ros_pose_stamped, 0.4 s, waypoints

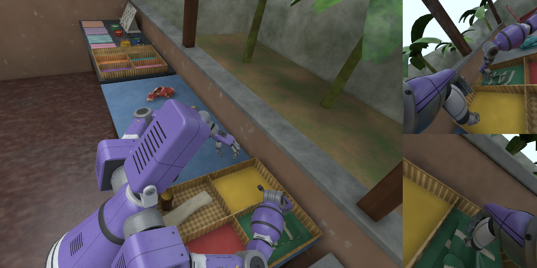R 705 -115 69, 3 0 -100, 100 -6 3, 10, tips 15 34 124, 21 59 125, 4 60 125, -12 61 122. L 555 167 242, 21 -22 -95, -67 68 -31, 50, tips 15 -14 124, 21 -79 125, 4 -80 125, -13 -80 122. Base. Camera 25 -405 1025, 40 64 -66, 89 -45 11
right_pose: {position: {x: 0.7050, y: -0.1155, z: 0.0686}, orientation: {x: 0.727, y: 0.687, z: 0.013, w: 0.011}}
right_gripper: {position: 0.0100}
right_thumb: {thumb_x: 0.0153, thumb_y: 0.0344, thumb_z: 0.1244}
right_index: {index_x: 0.0208, index_y: 0.0592, index_z: 0.1252}
right_middle: {middle_x: 0.0043, middle_y: 0.0596, middle_z: 0.1249}
right_ring: {ring_x: -0.0124, ring_y: 0.0605, ring_z: 0.1217}
left_pose: {position: {x: 0.5545, y: 0.1671, z: 0.2422}, orientation: {x: -0.376, y: 0.913, z: -0.145, w: 0.057}}
left_gripper: {position: 0.0500}
left_thumb: {thumb_x: 0.0150, thumb_y: -0.0142, thumb_z: 0.1243}
left_index: {index_x: 0.0212, index_y: -0.0789, index_z: 0.1254}
left_middle: {middle_x: 0.0040, middle_y: -0.0796, middle_z: 0.1254}
left_ring: {ring_x: -0.0127, ring_y: -0.0800, ring_z: 0.1216}
base: {forward: 0.0000, left: 0.0000, turn_left: 0.000}

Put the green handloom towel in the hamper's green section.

right_pose: {position: {x: 0.6952, y: -0.1164, z: 0.0304}, orientation: {x: 0.768, y: 0.640, z: -0.015, w: -0.020}}
right_gripper: {position: 0.0119}
right_thumb: {thumb_x: 0.0154, thumb_y: 0.0341, thumb_z: 0.1245}
right_index: {index_x: 0.0208, index_y: 0.0594, index_z: 0.1252}
right_middle: {middle_x: 0.0043, middle_y: 0.0606, middle_z: 0.1249}
right_ring: {ring_x: -0.0124, ring_y: 0.0607, ring_z: 0.1217}
left_pose: {position: {x: 0.5545, y: 0.1670, z: 0.2423}, orientation: {x: -0.376, y: 0.913, z: -0.145, w: 0.057}}
left_gripper: {position: 0.0499}
left_thumb: {thumb_x: 0.0150, thumb_y: -0.0141, thumb_z: 0.1243}
left_index: {index_x: 0.0213, index_y: -0.0791, index_z: 0.1254}
left_middle: {middle_x: 0.0039, middle_y: -0.0802, middle_z: 0.1253}
left_ring: {ring_x: -0.0127, ring_y: -0.0795, ring_z: 0.1216}
